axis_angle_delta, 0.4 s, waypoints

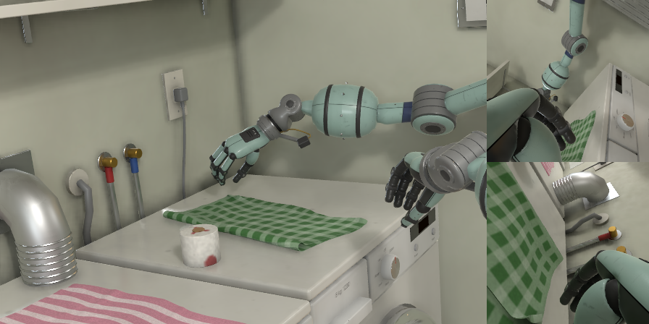R 647 -696 55, 37 -41 -83, 89 41 19, 26, tips 15 26 125, 21 68 126, 4 67 126, -13 68 122. L 464 -81 125, 29 -50 -81, 32 85 -41, 25, tips 15 -27 124, 21 -67 125, 4 -66 125, -13 -67 122. Camera 893 966 501, -16 -96 -24, -98 19 -10

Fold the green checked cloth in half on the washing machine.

right position: 0.2 -0.1 -1.3; rotation: -0.88 0.32 0.36 15.9; thumb: 0.0 0.0 0.0; index: 0.0 0.0 0.0; middle: 0.0 0.0 0.0; ring: 0.0 0.0 0.0
left gripper: 2.5; thumb: 0.0 0.0 0.0; index: 0.0 -0.1 0.0; middle: 0.0 0.0 0.0
